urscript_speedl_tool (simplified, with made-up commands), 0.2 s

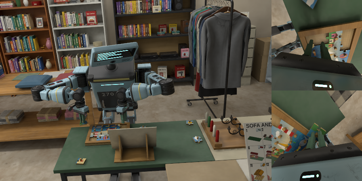R -436 879 1637, 0 100 1, -83 -1 56, 11. L -140 883 1620, 0 100 0, -37 -1 -93, 26. Base. Camera 962, -2 38 93, 100 6 0

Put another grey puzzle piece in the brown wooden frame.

right: speedl(in_tool([-0.091, -0.206, -0.007, 0.01, 0.03, -1.13]), a=5)
right: rq_move(255)
left: speedl(in_tool([0.274, -0.002, -0.002, -0.01, -0.01, -0.40]), a=5)
left: rq_move(195)
set_base([0.000, 0.000, 0.00])
